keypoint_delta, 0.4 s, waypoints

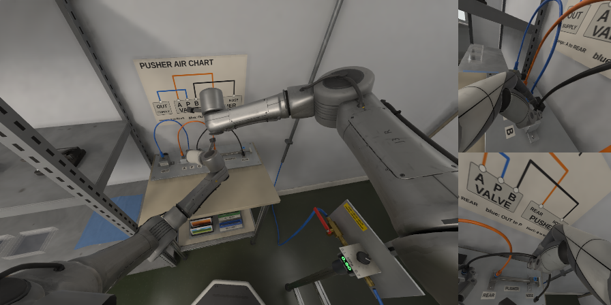R -48 415 607, 2 99 14, 17 -15 97, 0, tips 17 44 135, 18 55 135, 7 48 67, -11 46 60. L -178 589 612, -1 61 79, 100 0 2, 0, tips 17 -38 134, 18 -60 135, 7 -49 68, -12 -46 60. Base. Head 3 44. Camera 670, 0 70 72, 100 0 0

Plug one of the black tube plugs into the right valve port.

R500501501t502515495i503486495m500500500r500500500 L500500501504502499495502499t504470487i505530485m500501500r500500500 B500500500
